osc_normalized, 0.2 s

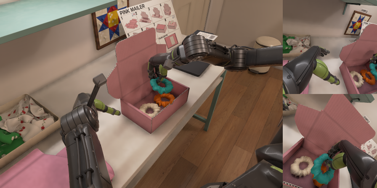R 516 1 132, 17 -1 -99, 98 -4 17, 10, tips 15 31 125, 21 57 126, 4 57 126, -13 50 122, -28 52 109. L 543 239 146, 5 -75 -66, -100 -7 0, 96, tips 15 12 123, 21 -104 125, 4 -106 125, -13 -106 122, -28 -104 102. Base. Camera 135 528 596, 50 -58 -64, -76 -65 0

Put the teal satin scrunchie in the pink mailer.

[0.034, 0.163, -0.092, 0.001, -0.006, 0.011, 1.00, 0.000, 0.000, 0.000, 0.000, 0.000, 0.000, 0.000, 0.000, 0.000, 0.000, 0.000, 0.000, 0.000, 0.000, 0.000, 0.000, 0.000, 0.000, 0.000, 0.000, 0.000, -1.00, 0.000, 0.000, 0.000, 0.000, 0.000, 0.000, 0.000, 0.000, 0.000, 0.000, 0.000, 0.000, 0.000, 0.000, 0.000, 0.000, 0.000, 0.000]
